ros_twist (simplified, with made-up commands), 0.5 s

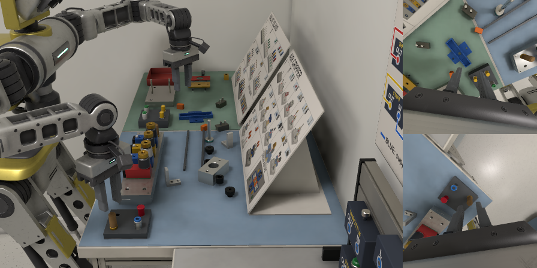R 302 -340 90, 0 0 -100, -52 -85 0, 29. L 390 240 127, 0 1 -100, -64 -77 0, 37. Base. Camera 583 -1149 676, -9 88 -46, 100 8 -3

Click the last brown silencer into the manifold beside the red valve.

right_twist: {linear: {x: -0.002, y: 0.002, z: -0.048}, angular: {x: 0.00, y: 0.00, z: 0.00}}
right_gripper: {position: 0.029}
left_twist: {linear: {x: 0.000, y: 0.000, z: 0.000}, angular: {x: 0.00, y: 0.00, z: 0.00}}
left_gripper: {position: 0.037}
cmd_vel: {linear: {x: 0.000, y: 0.000}, angular: {z: 0.000}}
